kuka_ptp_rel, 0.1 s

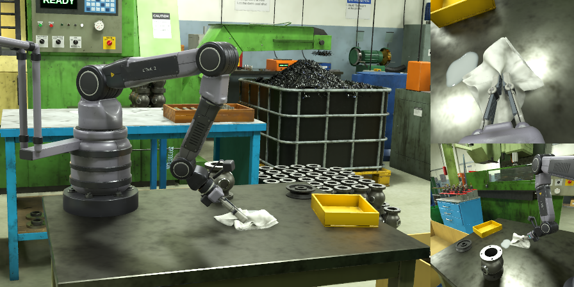R joints 2 73 132 156 71 -12, 393 65 820, 66 36 -66, 48 -88 -1, 3. Camera 994 -1300 1274, -44 88 -18, 89 45 3

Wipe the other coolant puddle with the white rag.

PTP_REL {A1 -2.68, A2 -0.52, A3 -2.14, A4 -0.70, A5 -2.53, A6 0.84}
GRIP(0.3)
